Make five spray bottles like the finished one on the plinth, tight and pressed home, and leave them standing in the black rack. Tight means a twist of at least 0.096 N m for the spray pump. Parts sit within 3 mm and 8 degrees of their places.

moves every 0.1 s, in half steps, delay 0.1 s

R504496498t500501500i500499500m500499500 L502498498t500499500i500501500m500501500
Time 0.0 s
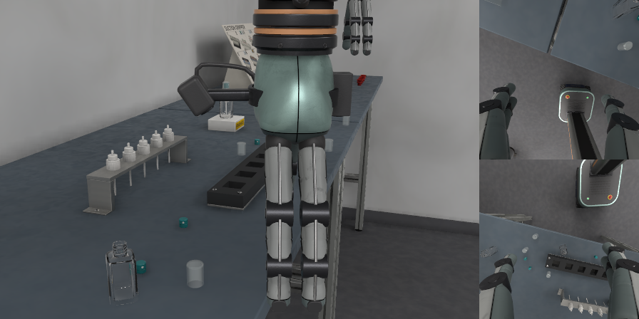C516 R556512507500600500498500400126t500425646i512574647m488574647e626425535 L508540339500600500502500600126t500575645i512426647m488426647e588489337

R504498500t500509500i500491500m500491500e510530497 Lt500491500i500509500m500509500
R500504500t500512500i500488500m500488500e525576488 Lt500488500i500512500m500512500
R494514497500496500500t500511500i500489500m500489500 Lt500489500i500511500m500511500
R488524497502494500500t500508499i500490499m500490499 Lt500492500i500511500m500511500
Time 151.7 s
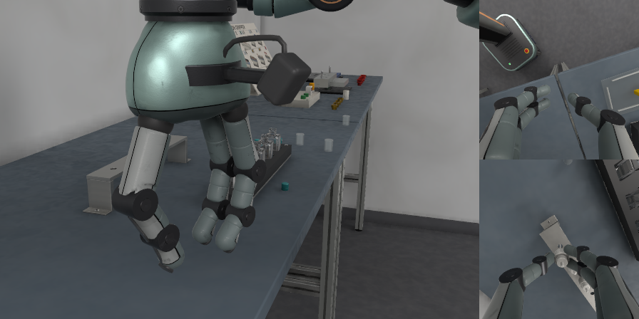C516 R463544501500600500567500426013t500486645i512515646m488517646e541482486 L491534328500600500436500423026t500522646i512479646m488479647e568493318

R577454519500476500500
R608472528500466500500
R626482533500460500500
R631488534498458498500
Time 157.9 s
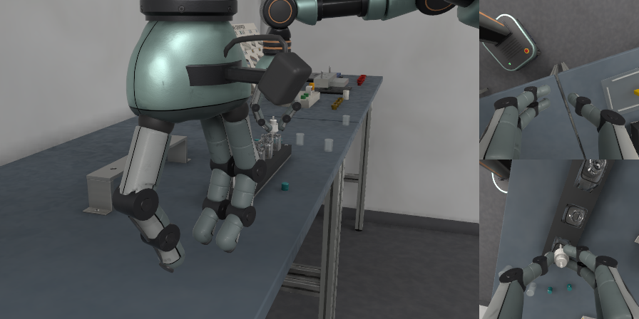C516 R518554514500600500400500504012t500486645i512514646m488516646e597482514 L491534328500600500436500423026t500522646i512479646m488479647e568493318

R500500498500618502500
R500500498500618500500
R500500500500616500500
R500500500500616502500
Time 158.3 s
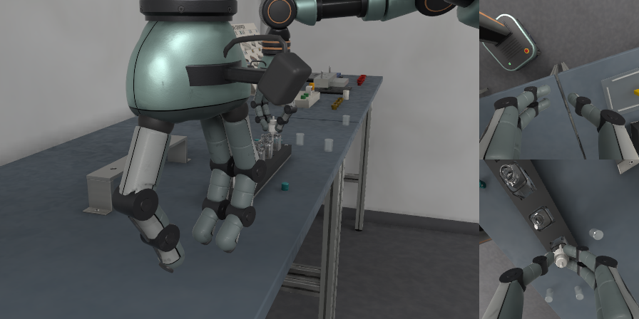C516 R518555513500600500439500579012t500486645i512514646m488516646e596483513 L491534328500600500436500423026t500522646i512479646m488479647e568493318

R500500500500616502500
R500500502500620500500
R500500502500618500500
R500500502500618500500
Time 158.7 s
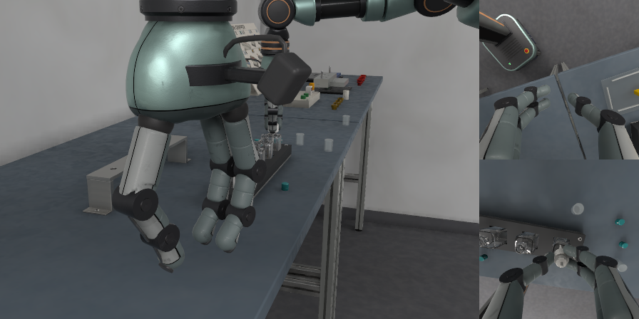C516 R517555513500600500520500598012t500486645i512514646m488516646e596483513 L491534328500600500436500423026t500522646i512479646m488479647e568493318

R502500502500620500500
R502500502500610500500
R502500502500594502500
R502500500500560502500
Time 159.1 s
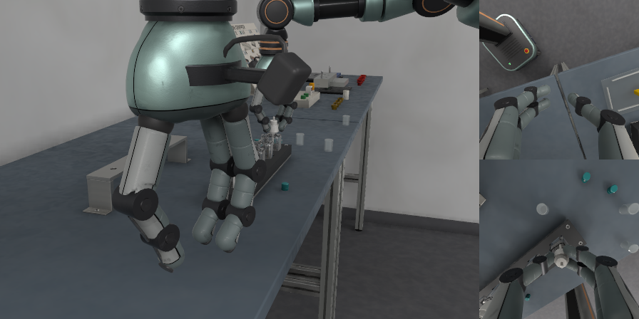C516 R517555514500600500587500550012t500486645i512514646m488516646e595483513 L491534328500600500436500423026t500522646i512479646m488479647e568493318

R502498500500526500500
hold
Rt500516493i500489496
R502500498t500513495i500492497m500489496
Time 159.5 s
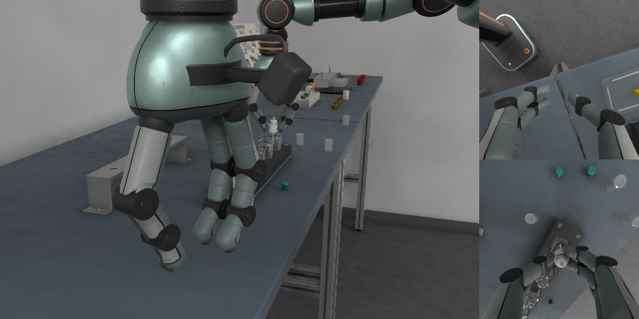C516 R517555514500600500597500525012t500486645i512514646m488516646e595483513 L491534328500600500436500423026t500522646i512479646m488479647e568493318

R502500498500498500500t500506498i500496499m500495498
R502498498500496500500t500499500i500501500m500501500
R502498500500496500500t500498500i500502500m500502500
R502500500500494500500t500497500i500503500m500503500
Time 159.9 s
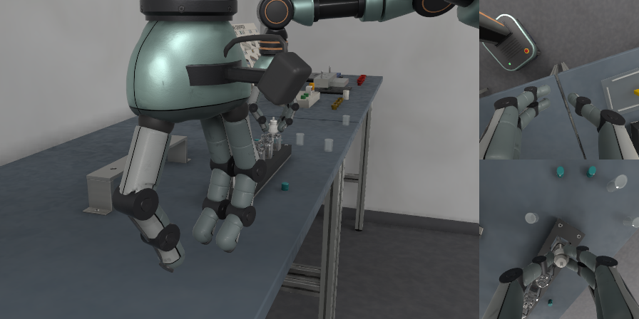C516 R517555514500600500597500526014t500485645i512515646m488517646e595483513 L491534328500600500436500423026t500522646i512479646m488479647e568493318

R502500500500494500500t500497500i500503500m500503500
R502498498500492500500i500503500m500503500
R502496498500470500500m500501500
R504494498500440500500t500498500m500499500
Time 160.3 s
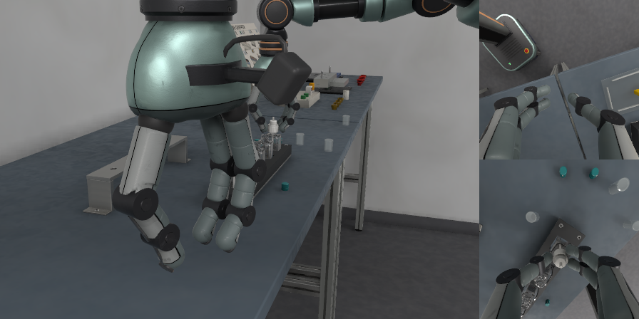C516 R517555514500600500595500530021t500481646i512518646m488520646e595483513 L491534328500600500436500423026t500522646i512479646m488479647e568493318

R504496498500412500500t500498500i500501500m500499500
R504498498500394500500t500498500
R504498498500386500500m500501500
R504498498500384500500
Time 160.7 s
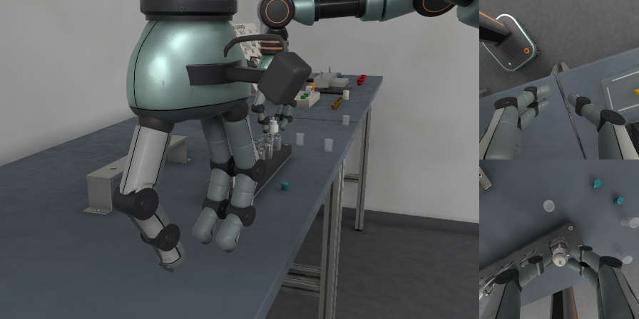C516 R517554514500600500553500585024t500479646i512520646m488520646e596483513 L491534328500600500436500423026t500522646i512479646m488479647e568493318

R502498498500384500500
R502498498500382500500i500501500
R504498500500382500500
R504498500500384500500
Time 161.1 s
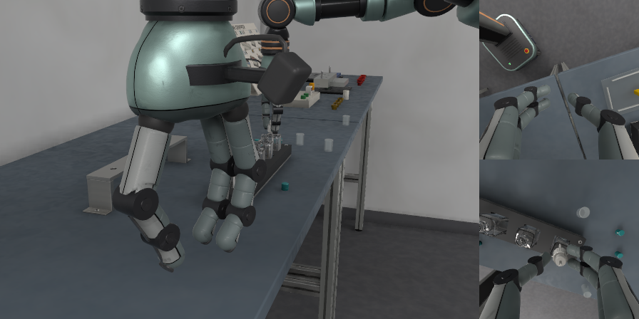C516 R517554514500600500480500598025t500479646i512520646m488521646e596483513 L491534328500600500436500423026t500522646i512479646m488479647e568493318

R504498500500382500500
R504498500500382500500
R504498502500380500500
R502498502500382500500
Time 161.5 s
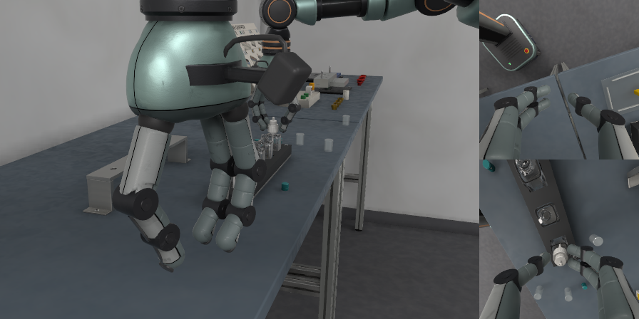C516 R518554514500600500412500548025t500479646i512521646m488521646e597482514 L491534328500600500436500423026t500522646i512479646m488479647e568493318

R502498500500382498500
R502498500500384498500
R502498500500384500500
R500498502500384500500
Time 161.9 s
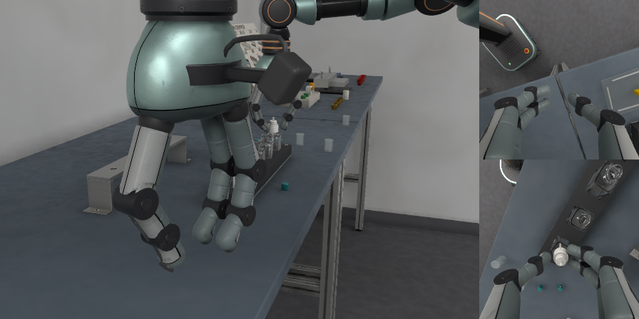C516 R518554514500600500407500464025t500479646i512521646m488521646e596482514 L491534328500600500436500423026t500522646i512479646m488479647e568493318

R500498502500382500500
R500500500500382500500
R500500500500382500500
R500498500500380500500
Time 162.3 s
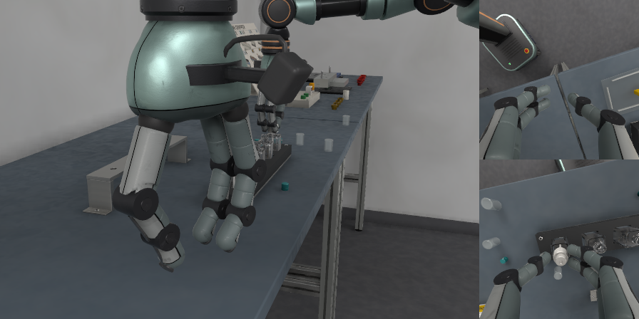C516 R518554515500600500466500406025t500479646i512521646m488521646e596482514 L491534328500600500436500423026t500522646i512479646m488479647e568493318

R500498500500382500500
R500498498502382500500
R500498498502382500500
R500498498500384500500
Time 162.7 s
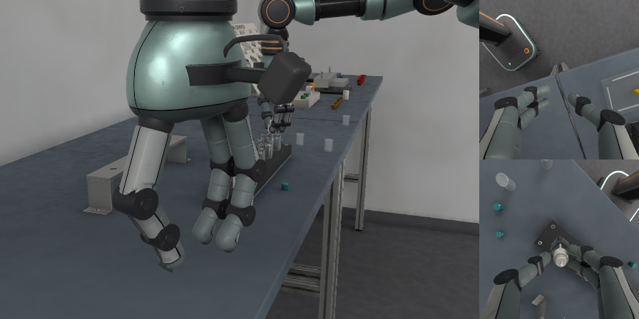C516 R517554515500600500550500414025t500479646i512521646m488521646e596482514 L491534328500600500436500423026t500522646i512479646m488479647e568493318

R500498498500390500500
R500498498500408500500
R500498498500438500500
R502498498500476500500
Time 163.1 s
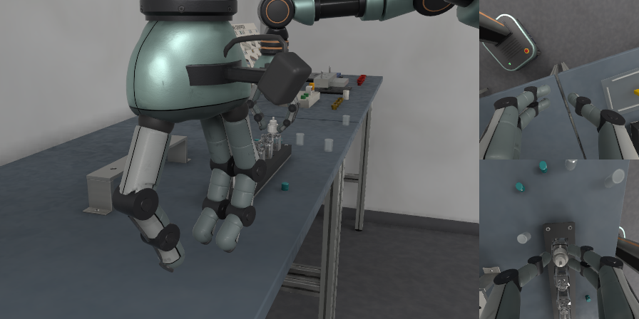C516 R517554514500600500597500474025t500479646i512521646m488521646e596483514 L491534328500600500436500423026t500522646i512479646m488479647e568493318

R502498498500494500500
hold
hold
R502500500500502500500t500502500i500499500m500499500
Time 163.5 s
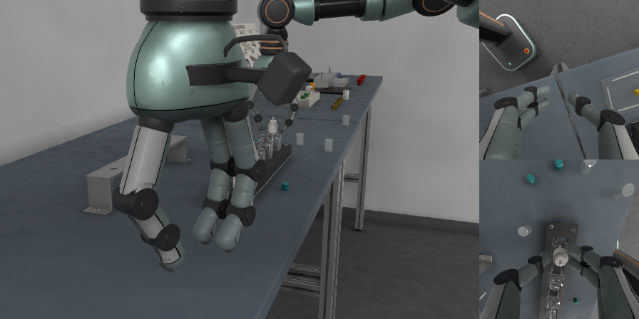C516 R517554514500600500599500485025t500479646i512521646m488521646e596483514 L491534328500600500436500423026t500522646i512479646m488479647e568493318

R502502500500504500500t500505500i500496500m500496500
R502502500500506500500t500505500
R502500498500506500500t500505500i500496500m500496500
R502498498500506500500i500496500m500496500
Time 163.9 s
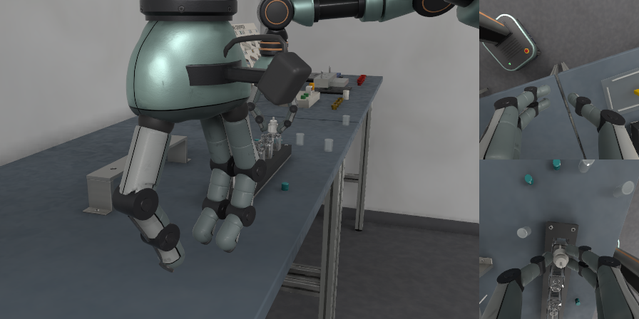C516 R517555514500600500598500482018t500483646i512517646m488518646e595483513 L491534328500600500436500423026t500522646i512479646m488479647e568493318

R502498500500512500500t500500499i500496500m500496500
R502498500500540500500t500505498i500498499m500498499
R502498500502570500500t500512495i500494497m500493497
R502498500502594502500t500518493i500490496m500490496
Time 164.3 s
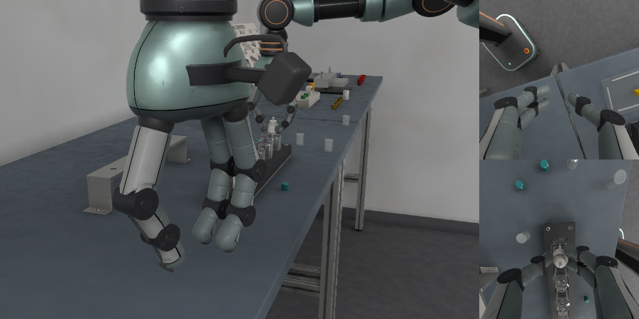C516 R517555514500600500593500462016t500483645i512515646m488516646e595483513 L491534328500600500436500423026t500522646i512479646m488479647e568493318

R504498500500610502500t500513495i500492497m500491497
R504498500500616500500t500513495i500491497m500490496
R504498500500616500500t500514494i500490497m500488496
R504498500500620502500t500516493i500488496m500487495
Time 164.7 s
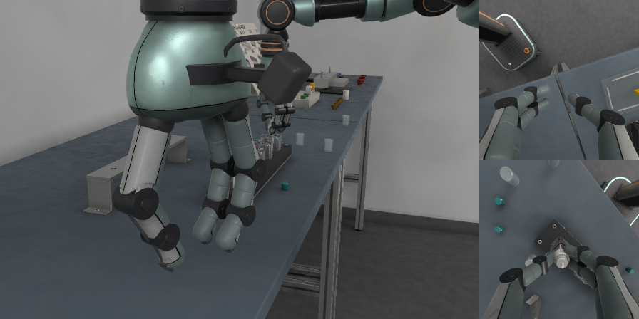C516 R517555515500600500538500407013t500486645i512515646m488516646e596483514 L491534328500600500436500423026t500522646i512479646m488479647e568493318

R504498500500618502500i500488495m500486494
R504498498500620500500
R504498498500620500500
R504498498500620500500
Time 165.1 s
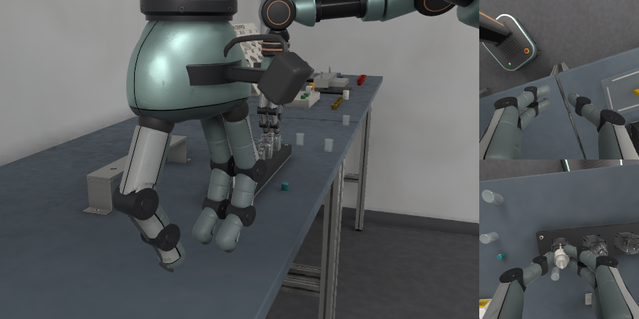C516 R518555515500600500454500411012t500486645i512514646m488516646e596483514 L491534328500600500436500423026t500522646i512479646m488479647e568493318

R504498498500618502500
R502498496500618502500
R502498496500620500500
R502498498500618500500
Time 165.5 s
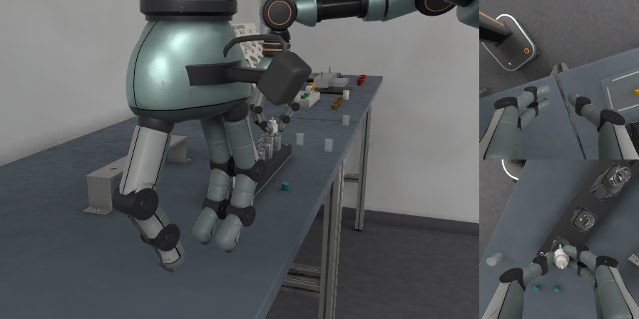C516 R518555514500600500402500478012t500486645i512514646m488516646e597483514 L491534328500600500436500423026t500522646i512479646m488479647e568493318

R502498498500618502500
R500500498500618502500
R500500498500618500500
R500498498500618500500
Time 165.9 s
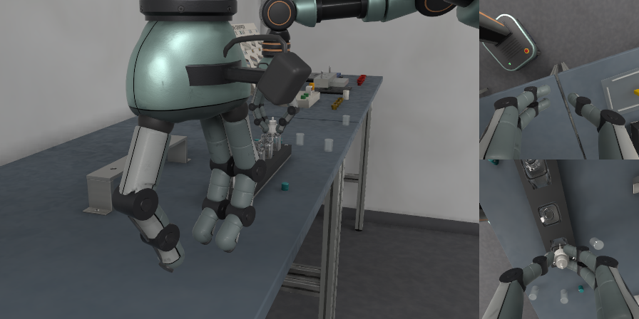C516 R518556514500600500420500560012t500486645i512514646m488516646e597483513 L491534328500600500436500423026t500522646i512479646m488479647e568493318

R500498498500618502500
R500498498500618502500
R500498500500618500500
R500498500500618500500
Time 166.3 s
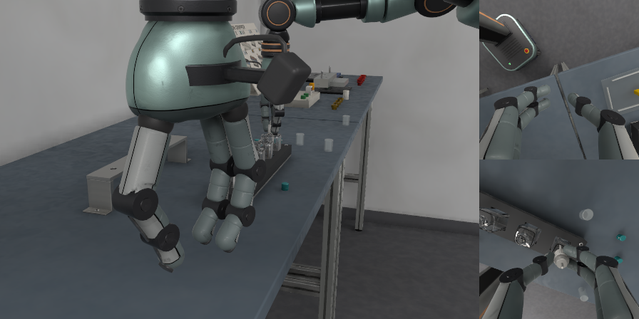C516 R517556513500600500495500600012t500486645i512514646m488516646e596483513 L491534328500600500436500423026t500522646i512479646m488479647e568493318

R500498500500616500500
R500498500500618500500
R500498500500616500500
R502498500502604502500
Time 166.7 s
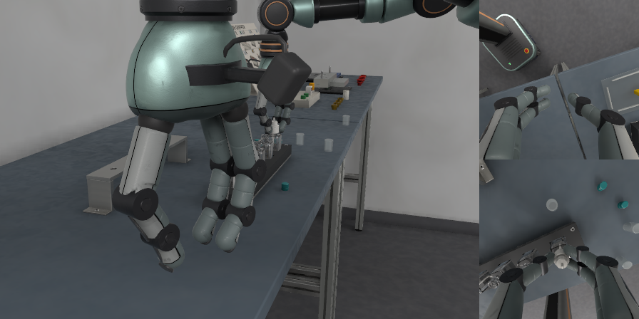C516 R517556514500600500572500570012t500486645i512514646m488516646e596484513 L491534328500600500436500423026t500522646i512479646m488479647e568493318

R502498500502586502500
R502498500500550500500
hold
hold
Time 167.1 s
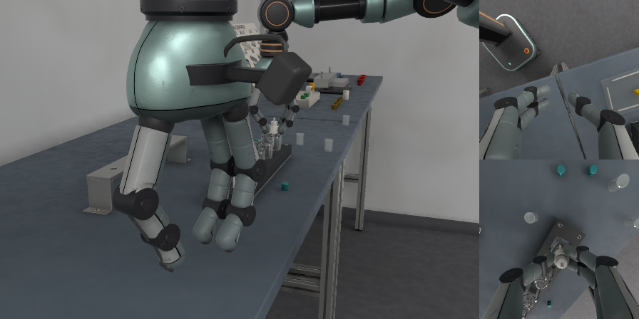C516 R517556514500600500597500525012t500486645i512514646m488516646e596484513 L491534328500600500436500423026t500522646i512479646m488479647e568493318

R502498500500500500500
Rt500512495i500491497m500489496
R502498500500498500500t500504498i500497499m500496499
R502498498500496500500t500499500i500501500m500501500
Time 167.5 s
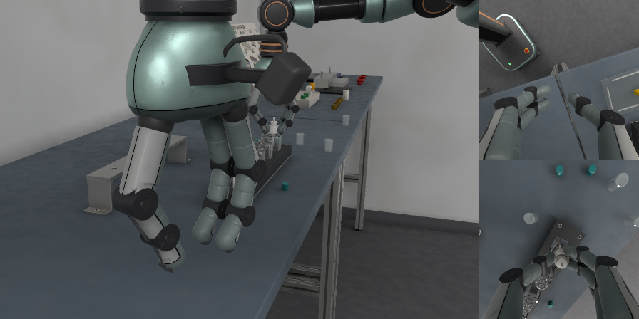C516 R517556514500600500597500525013t500485645i512515646m488516646e595483513 L491534328500600500436500423026t500522646i512479646m488479647e568493318

R502498498500496500500t500498500i500502500m500502500
R502498498500494500500t500497500i500503500m500503500
R502498500500492500500i500503500m500503500
R502498500500486500500m500503500
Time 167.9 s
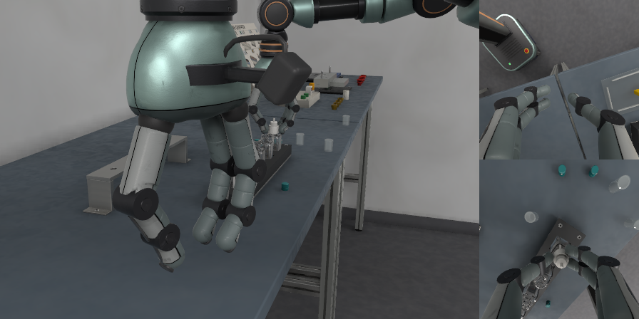C516 R517556514500600500596500529019t500483645i512517646m488519646e595484513 L491534328500600500436500423026t500522646i512479646m488479647e568493318

R502494498500462500500m500501500
R502494498500432500500i500500499m500499500
R504494498500406500500t500499500i500499500
R504496498500390500500t500498500i500501500m500499500
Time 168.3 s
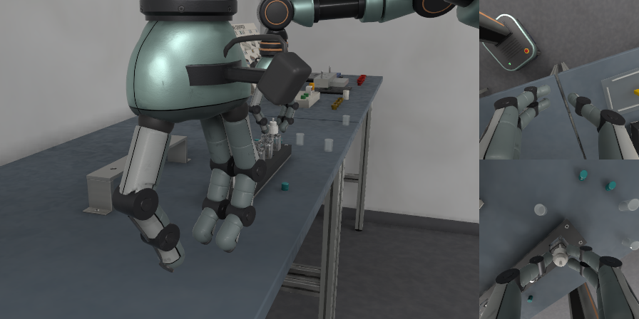C516 R517555514500600500580500561021t500482645i512519646m488520646e595483513 L491534328500600500436500423026t500522646i512479646m488479647e568493318

R504498498500382500500t500497500i500501501m500501500
R504500498500380500500m500501500
R504498498500382500500
R504498498500382500500i500501500
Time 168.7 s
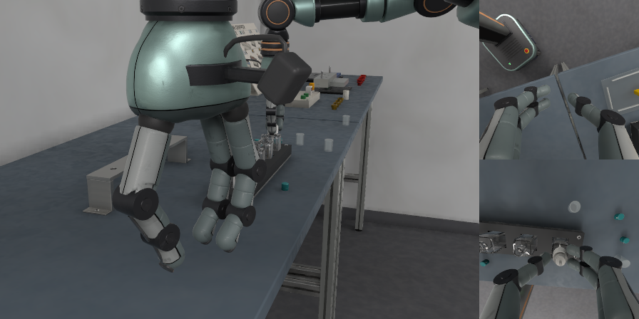C516 R517555514500600500506500600024t500479645i512520646m488520646e596483513 L491534328500600500436500423026t500522646i512479646m488479647e568493318

R504498500500384500500
R504498502500382500500
R504498502500382500500
R504498500500380500500
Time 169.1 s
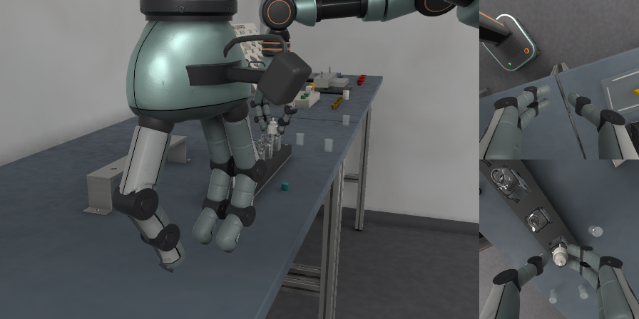C516 R518555514500600500428500570025t500479645i512520646m488520646e596483513 L491534328500600500436500423026t500522646i512479646m488479647e568493318

R502498500500382500500
R502498500500382500500
R502498502500384498500
R502498502500380498500
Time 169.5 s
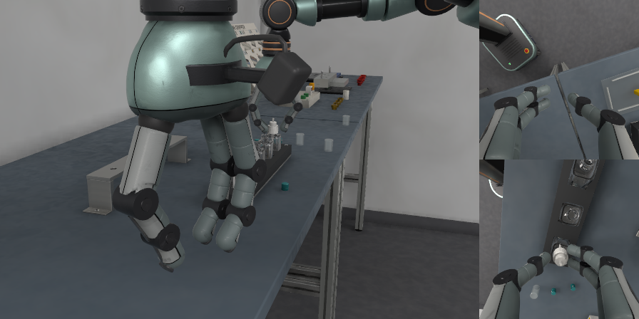C516 R518555514500600500400500490025t500479645i512520646m488520646e597482514 L491534328500600500436500423026t500522646i512479646m488479647e568493318

R500498500500382500500
R500498500500382500500
R502498500500382500500
R500498500500384500500
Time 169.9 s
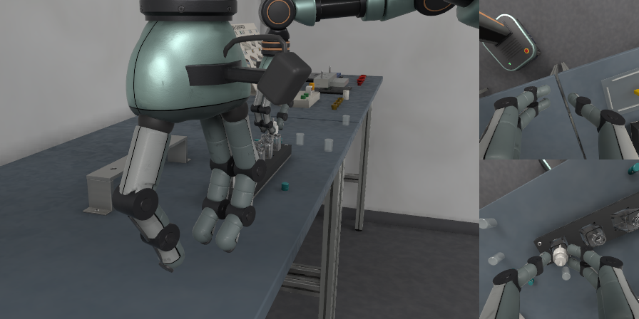C516 R518555514500600500443500418025t500479645i512520646m488520646e596482514 L491534328500600500436500423026t500522646i512479646m488479647e568493318

R500498500500380500500
R500500500500382500500
R500498500500394500500
R500498498500416500500
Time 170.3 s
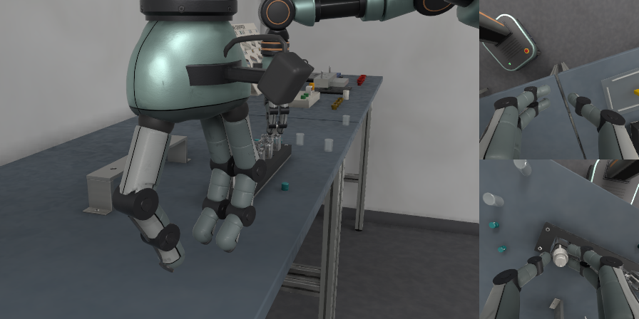C516 R517555515500600500533500406025t500479645i512520646m488520646e596483514 L491534328500600500436500423026t500522646i512479646m488479647e568493318

R500498498500450500500
hold
hold
hold
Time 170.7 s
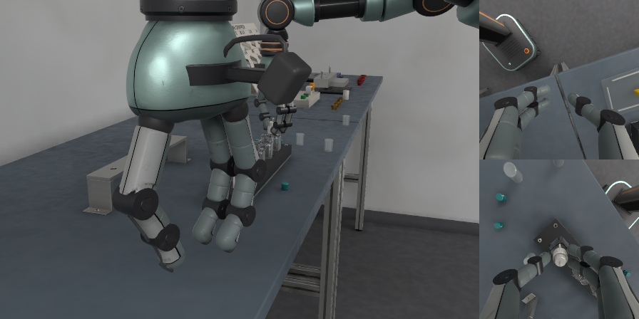C516 R517555514500600500553500415025t500479645i512520646m488520646e596483514 L491534328500600500436500423026t500522646i512479646m488479647e568493318

R502500500502502500500t500504500i500496500m500496500
R502502500502504500500
R502502500500506500500t500504500i500496500m500496500
Rt500504500i500495500m500496500
R502498500500506500500t500504500m500501500
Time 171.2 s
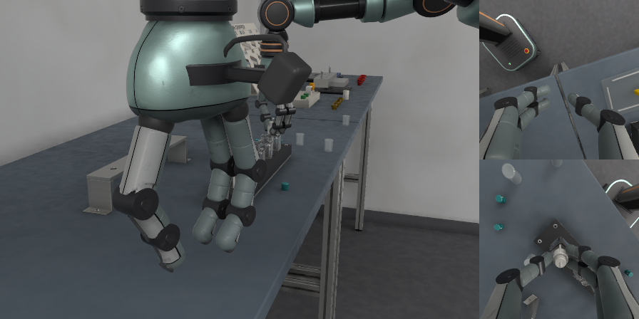C516 R517556515500600500551500414018t500482645i512517646m488517646e596483513 L491534328500600500436500423026t500522646i512479646m488479647e568493318

R502498500500514500500t500499500i500495500m500501500
R502498500500538502500t500506497i500496498m500495498
R502498498500566502500t500513494i500491496m500489496
R504498498500592500500t500511496i500494497m500491497
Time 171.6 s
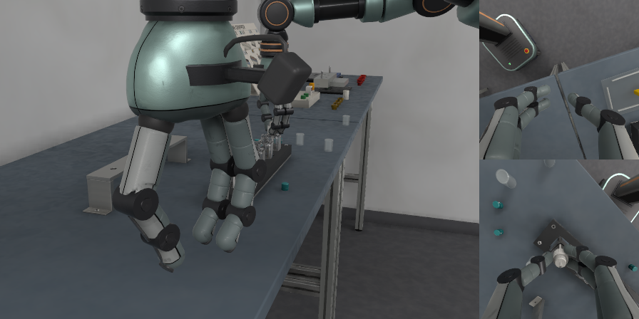C516 R517556515500600500538500408016t500483645i512514647m488517646e596483513 L491534328500600500436500423026t500522646i512479646m488479647e568493318

R504498498500606500500t500511496i500494497m500491497
R504498500500612500500t500512495i500492497m500489496
R504498498500614500500t500514494i500491496m500488496
R504498498500616500500t500515493i500489496m500486495
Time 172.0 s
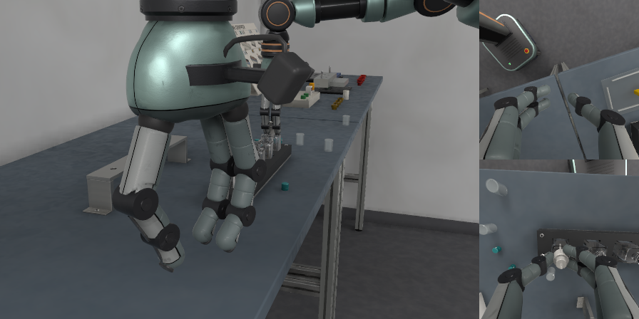C516 R517556515500600500467500406013t500485644i512514646m488516646e596483513 L491534328500600500436500423026t500522646i512479646m488479647e568493318

R502498498500616502500t500516493
R502498498500612502500
R502498496500614500500m500486495
R502500496500612500500
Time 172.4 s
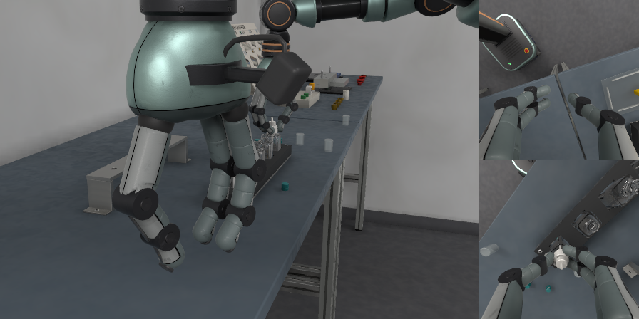C516 R518556514500600500407500463012t500486644i512513646m488516646e596483514 L491534328500600500436500423026t500522646i512479646m488479647e568493318

R502500498500616500500t500513494i500490496m500487495
R502498498500612500500t500515494i500489496m500485495
R502498498500616500500t500513494i500490496m500487495
R500498498500616502500t500515494i500489496m500485495
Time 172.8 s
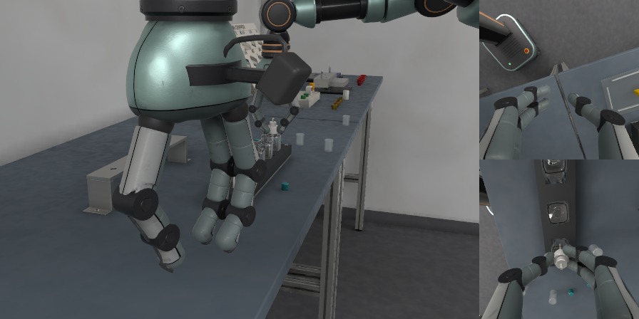C516 R518556514500600500410500543012t500486644i512513646m488516646e596483513 L491534328500600500436500423026t500522646i512479646m488479647e568493318

R500498498500612502500t500515493
R500498498500612500500
R500498498500610500500
R500498498500592500500
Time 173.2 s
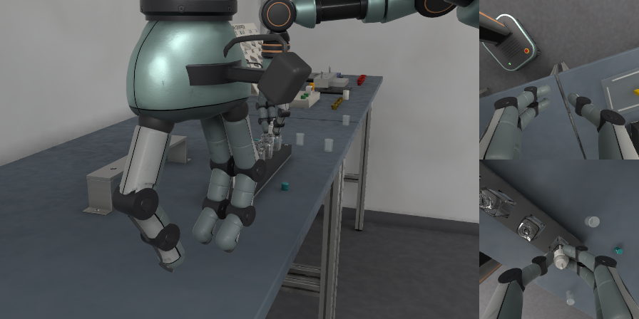C516 R517556514500600500471500596012t500485644i512513646m488516646e596483513 L491534328500600500436500423026t500522646i512479646m488479647e568493318

R500498500500574500500
R500498500500564500500t500513494i500491496m500488495
R500498500500562500500t500510496i500494497m500490496
R502498498500562502500
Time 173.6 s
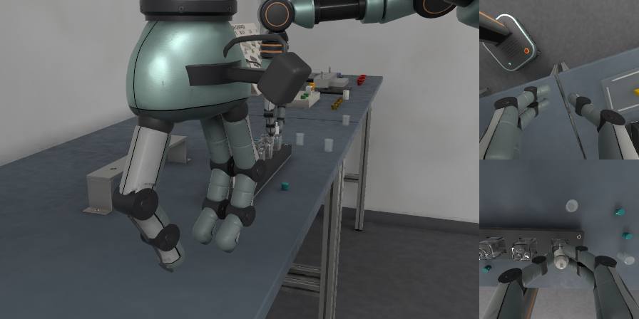C516 R517556514500600500530500595012t500485644i512513646m488516646e596484512 L491534328500600500436500423026t500522646i512479646m488479647e568493318

R502498498502562502500
R502498500500562500500i500493498
R502498500500560500500t500512495i500492497m500488495
R502498500500546500500t500514494i500491497m500486495
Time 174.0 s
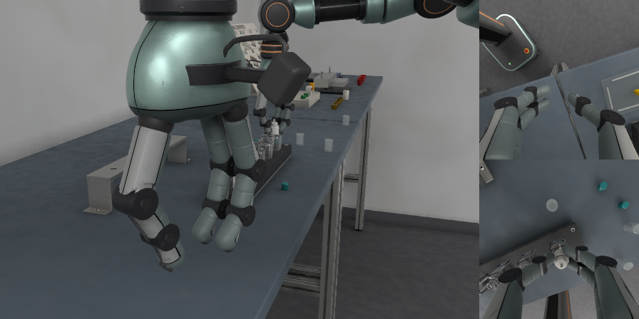C516 R517556514500600500569500573013t500485645i512513645m488517646e596484512 L491534328500600500436500423026t500522646i512479646m488479647e568493318

R502498498500530500500t500516493i500491496m500484494
R502498498500492500500
hold
hold
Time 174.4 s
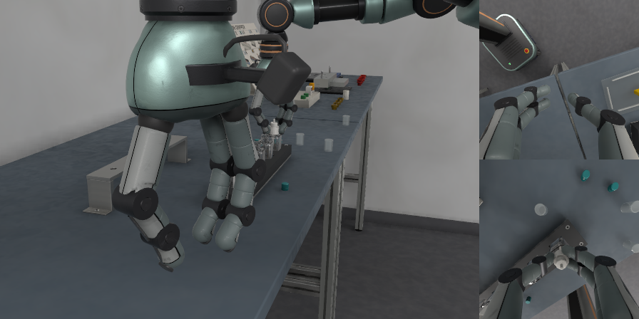C516 R517556514500600500581500559012t500486645i512512645m488516646e595484512 L490534328500600500436500423026t500522646i512479646m488479647e568493318

hold
hold
R502498500500498500500t500510496i500494498m500490496
Rt500502499i500499499m500497499
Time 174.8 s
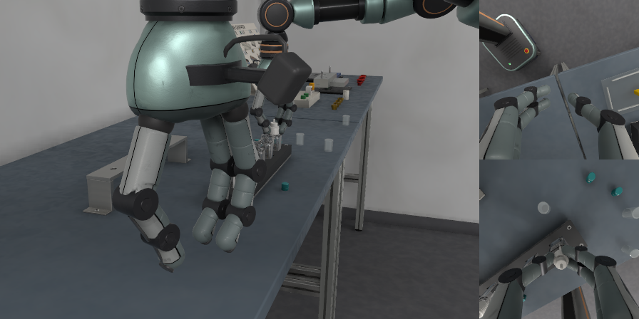C516 R517556514500600500578500562012t500485645i512512645m488516646e595484512 L491534328500600500436500423026t500522646i512479646m488479647e568493318

R502498500500498500500t500499500i500501500m500501500
Rt500498500i500502500m500502500
Rt500497500i500503500m500503500
Rt500495500i500506500m500505500
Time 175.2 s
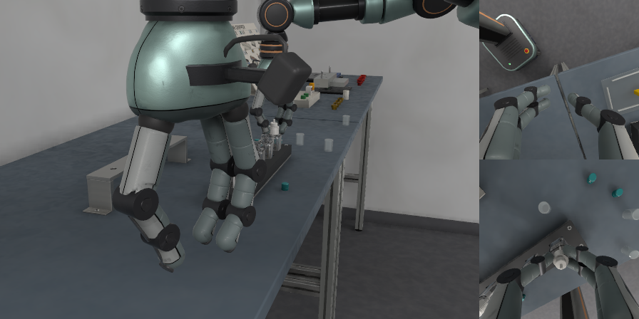C516 R517556514500600500577500563016t500483645i512514646m488518646e595484512 L491534328500600500436500423026t500522646i512479646m488479647e568493318

Rt500494500i500508501m500505500
Rm500503500
Rm500501500
R502496498
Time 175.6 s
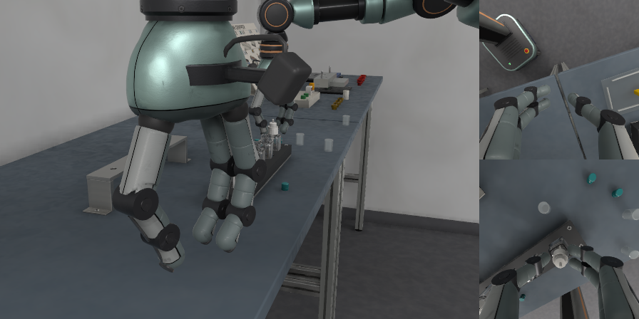C516 R517556514500600500578500563028t500477645i512521646m488523647e595484512 L491534328500600500436500423026t500522646i512479646m488479647e568493318

R502490498
R502480498
R500464498500498502500
R494450497500490500500
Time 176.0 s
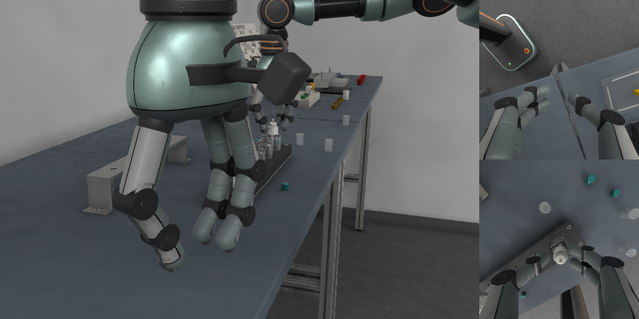C516 R517554514500600500577500563029t500477645i512522646m488523647e596483513 L491534328500600500436500423026t500522646i512479646m488479647e568493318

R467450485500460500500
R436462470500426500500
R419474461500406500500
R415482458502402500500
